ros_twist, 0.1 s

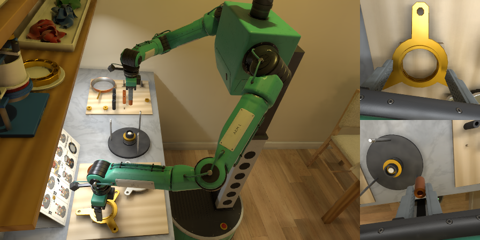R 532 -93 234, 0 0 -100, 0 -100 0, 19. L 640 396 61, 0 0 -100, -18 -98 0, 92. Base. Camera 562 965 1015, -21 -73 -65, -98 15 14

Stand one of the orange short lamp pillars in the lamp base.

right_twist: {linear: {x: -0.036, y: 0.198, z: 0.000}, angular: {x: 0.00, y: 0.00, z: 0.00}}
right_gripper: {position: 0.015}
left_twist: {linear: {x: 0.000, y: 0.003, z: -0.001}, angular: {x: 0.00, y: 0.00, z: 0.00}}
left_gripper: {position: 0.092}
cmd_vel: {linear: {x: 0.000, y: 0.000}, angular: {z: 0.00}}
